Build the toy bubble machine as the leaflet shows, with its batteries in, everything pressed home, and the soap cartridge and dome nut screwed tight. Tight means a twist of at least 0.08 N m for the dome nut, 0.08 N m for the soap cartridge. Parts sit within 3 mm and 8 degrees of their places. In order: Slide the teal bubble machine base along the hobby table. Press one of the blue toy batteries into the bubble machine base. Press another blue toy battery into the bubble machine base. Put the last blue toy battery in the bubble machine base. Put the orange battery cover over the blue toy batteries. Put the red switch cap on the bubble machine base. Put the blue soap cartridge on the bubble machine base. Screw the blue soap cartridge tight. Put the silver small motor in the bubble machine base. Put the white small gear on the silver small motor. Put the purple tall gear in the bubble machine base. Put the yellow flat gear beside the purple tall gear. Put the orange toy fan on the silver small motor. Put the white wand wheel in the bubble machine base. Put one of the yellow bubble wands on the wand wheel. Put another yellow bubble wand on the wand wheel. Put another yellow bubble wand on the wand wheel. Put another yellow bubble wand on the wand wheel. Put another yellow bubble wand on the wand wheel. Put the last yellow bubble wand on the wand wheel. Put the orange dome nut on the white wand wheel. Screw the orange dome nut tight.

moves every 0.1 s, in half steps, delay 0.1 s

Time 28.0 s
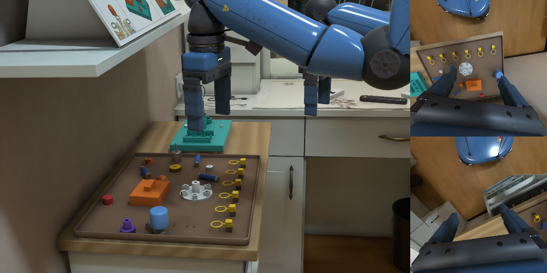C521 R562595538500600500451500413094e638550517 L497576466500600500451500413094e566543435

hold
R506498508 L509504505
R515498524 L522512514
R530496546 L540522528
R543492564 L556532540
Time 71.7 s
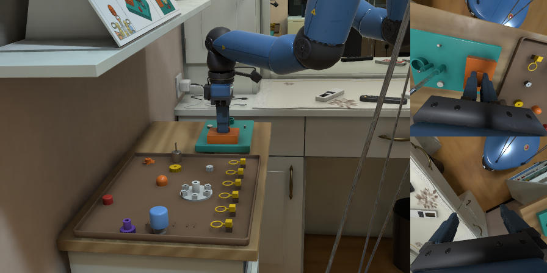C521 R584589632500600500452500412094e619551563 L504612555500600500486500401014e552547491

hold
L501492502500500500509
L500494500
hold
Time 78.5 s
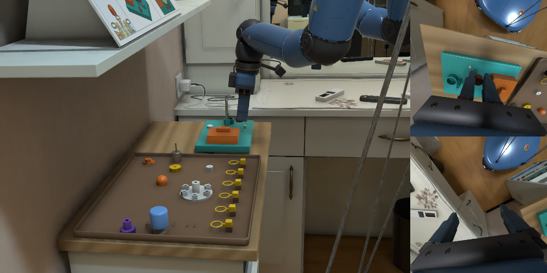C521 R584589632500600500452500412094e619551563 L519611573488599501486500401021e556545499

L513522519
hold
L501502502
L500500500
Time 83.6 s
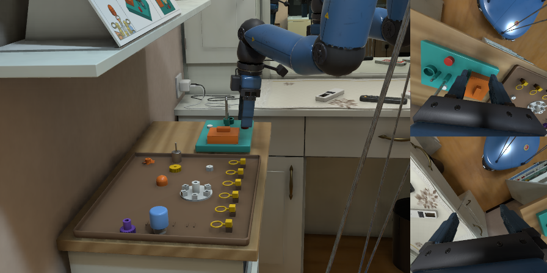C521 R584589632500600500452500412094e619551563 L517608554489599499510501401049e560549485

L457498384499458498500
L453500385499458498500
L450500388499458498500
L448500389499456498500
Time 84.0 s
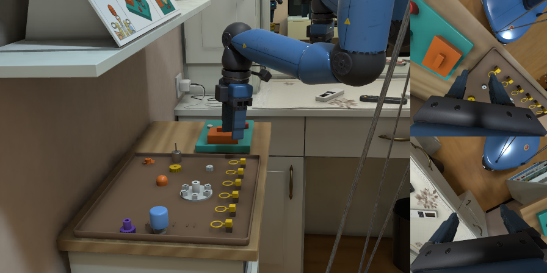C521 R584589632500600500452500412094e619551563 L508607529492600497540501408049e565551472

L446504388501456497500
L441504387501454497500
L440502390499454498500
L443500391499452498500
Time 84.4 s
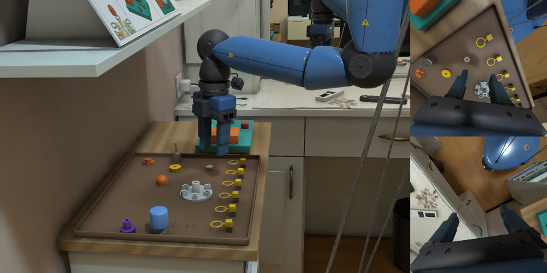C521 R584589632500600500452500412094e619551563 L494608501496600496571500430049e568551468

L443502391500450500500
L445504390502448499500
L447502391502446499500
L449502391502442499500
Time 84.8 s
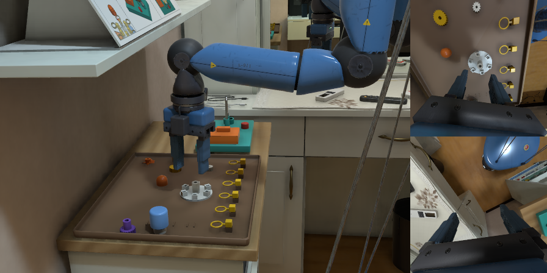C521 R584589632500600500452500412094e619551563 L483608478499600497593500463049e563551469

L450504386502438499500
L455504395502440499500
L464504409501444502500
L474506433501456502500
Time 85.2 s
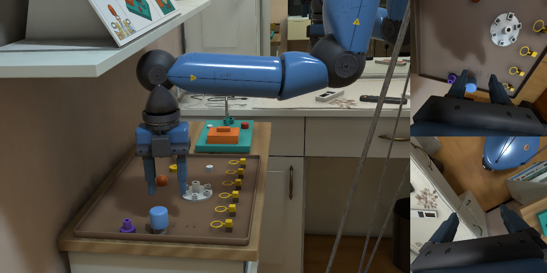C521 R584589632500600500452500412094e619551563 L474609455500600499600500506049e553550466

L485510457500470500500
L491508475500484500500
hold
hold
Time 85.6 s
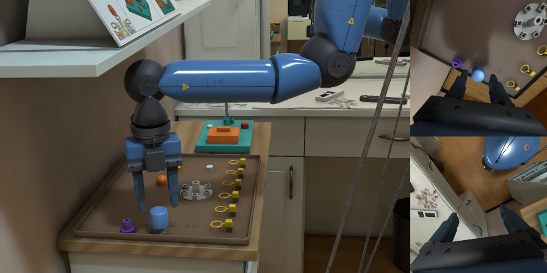C521 R584589632500600500452500412094e619551563 L472611449500600500598500521049e550549465

hold
hold
L500514500
L502528499
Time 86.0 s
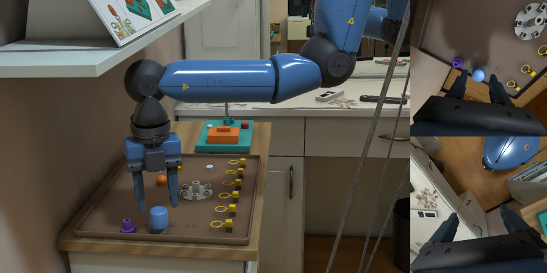C521 R584589632500600500452500412094e619551563 L471612449500600500598500521049e550549465

L501532497
L499530498500500500460
L499518498500500500460
L500506500500500500460
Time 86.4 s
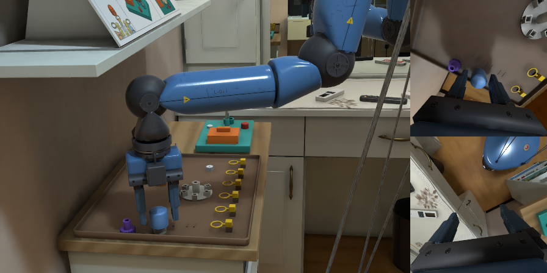C521 R584589632500600500452500412094e619551563 L472618449500600500598500521049e549549465

hold
hold
L500498500500500500461
hold
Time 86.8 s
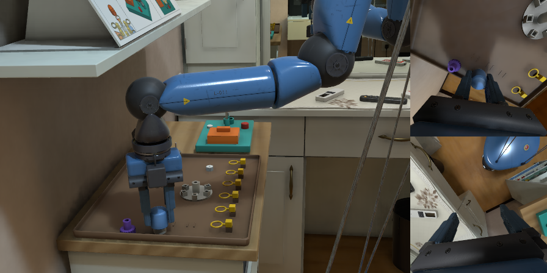C521 R584589632500600500452500412094e619551563 L472618449500600500598500521032e549549465

hold
L502496499
L505482502
L512466509
L529458524
